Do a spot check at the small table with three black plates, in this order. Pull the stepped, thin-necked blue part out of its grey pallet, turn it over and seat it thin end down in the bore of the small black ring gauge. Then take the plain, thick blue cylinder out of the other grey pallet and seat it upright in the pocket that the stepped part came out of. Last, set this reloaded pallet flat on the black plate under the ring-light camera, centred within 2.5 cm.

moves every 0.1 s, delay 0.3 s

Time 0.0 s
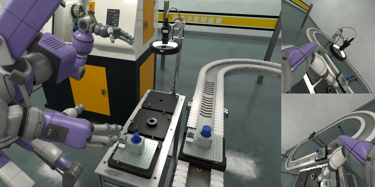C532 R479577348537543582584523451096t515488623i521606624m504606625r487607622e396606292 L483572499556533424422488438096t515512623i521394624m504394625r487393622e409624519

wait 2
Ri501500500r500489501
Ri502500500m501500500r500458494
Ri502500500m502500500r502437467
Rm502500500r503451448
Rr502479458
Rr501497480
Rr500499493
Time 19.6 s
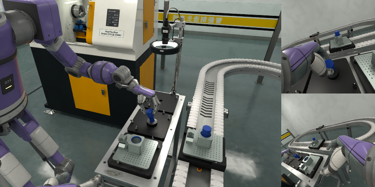C532 R468608328516557580598500481071t515504624i524589626m506589625r490540566e376540288 L516640439519593467403523510026t515476624i524435625m507434625r490457556e420607496

L505502500501500512500
L506503500502500513500
L507504500502500512500
L507505499501500511500
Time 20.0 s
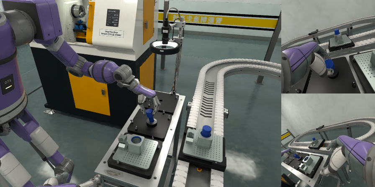C532 R468608328516557580598500481071t515504624i524589626m506589625r490540566e376540288 L517640439510594468401514511026t515476624i524435625m507434625r490457556e424606496

L505506500501500509500
L503506500
L502505500
L501504500
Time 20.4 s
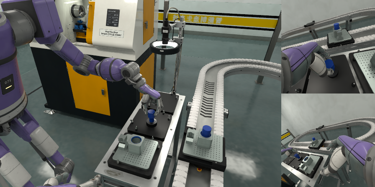C532 R468608328516557580598500481071t515504624i524589626m506589625r490540566e376540288 L519642439495595470401498511026t515476624i524435625m507434625r490457556e432604494

L500505500
L500506500
L500505500
hold
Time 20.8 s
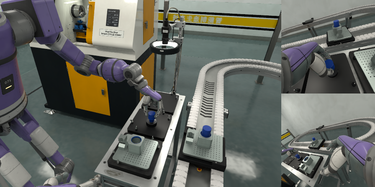C532 R468608328516557580598500481071t515504624i524589626m506589625r490540566e376540288 L519644439494595470401497511026t515476624i524435625m507434625r490457556e433604493

hold
L500503500t502477493i498512496m499512495
L500502500t501491498i499504499m500504499
Lt500501500i500499500m500499500
Lt500501500
Lt500501500i500498500m500498500
L499500500t500501500i500498500m500498500
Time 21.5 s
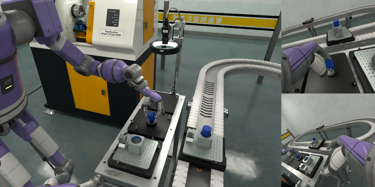C532 R468608328516557580598500481071t515504624i524589626m506589625r490540566e376540288 L519645439494595470401497511028t516477624i524434625m507434626r490457556e433604493

L499490500499498500500t500504500i500494500m500494500r500501501
L500479501497497500500t500509500i500489500m500489500r500502505
L501470501496495499500t500513500i500485500m500486500r500501505
L503464499496494499500t500515500i499483500m500484500r500501505
